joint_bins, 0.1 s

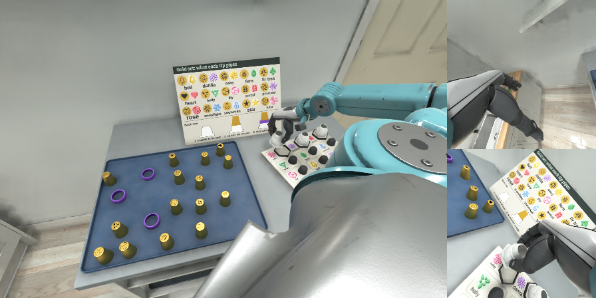R joints 96 121 -114 111 71 -32 15, 273 -593 931, 0 1 -100, 96 -29 0, 32, tips 15 22 125, 21 70 126, 4 68 125. L joints 124 26 -54 65 67 -115 31, 520 226 1427, 0 0 -100, -100 0 0, 96, tips 15 12 123, 21 -106 124, 4 -106 125. Torso joints 349. Base. Head -52 46. Camera 103 -63 1406, 43 -55 -72, -79 -62 0

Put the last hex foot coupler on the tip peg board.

128 128 126 123 127 130 130 44 128 128 128 128 128 128 128 128 128 128 128 128 128 128 128 128 255 128 128 128 128 128 128 128 128 128 128 128 128 128 128 128
